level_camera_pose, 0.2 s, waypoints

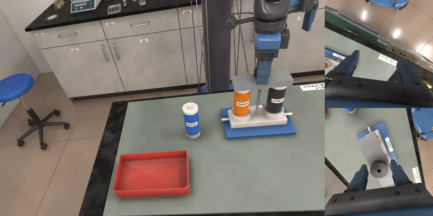R 203 392 525, 0 100 0, 29 0 96, 57. L 362 398 738, 0 100 0, 97 0 24, 94. Camera 594, -11 67 74, 99 17 0
R551598381500600500529500596057 L591600434500600500597500524094

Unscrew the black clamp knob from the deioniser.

R551598381500600500567500574057 L591600435
